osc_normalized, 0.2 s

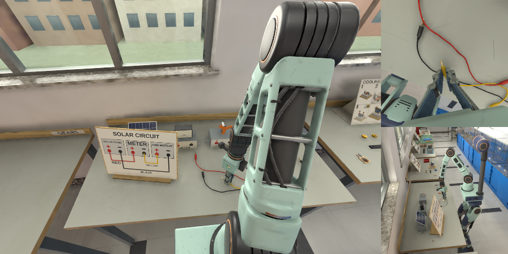R 303 -80 51, -12 1 -99, 67 -73 -9, 11. Base. Camera 1 128 728, 70 -6 -71, -9 -100 0

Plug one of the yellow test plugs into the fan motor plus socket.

[0.098, 0.004, 0.113, -0.026, -0.050, -0.191, 1.00, 0.000, 0.000, 0.000]
